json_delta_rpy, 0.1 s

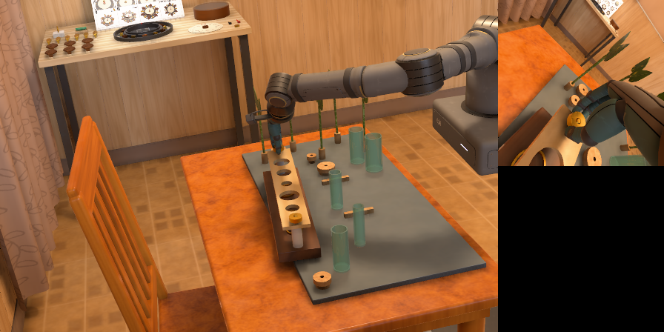R 566 -122 112, 0 0 -100, -3 -100 0, 20, tips 12 22 104, 18 54 105, 3 55 106. Base. Camera 752 1483 845, -6 -90 -43, -99 12 -11

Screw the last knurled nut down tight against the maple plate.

{"arm": {"position": {"x": -0.1, "y": -0.1, "z": -0.4}, "rotation": {"roll": 0.0, "pitch": 0.0, "yaw": -3.6}, "grip": 0.07}}
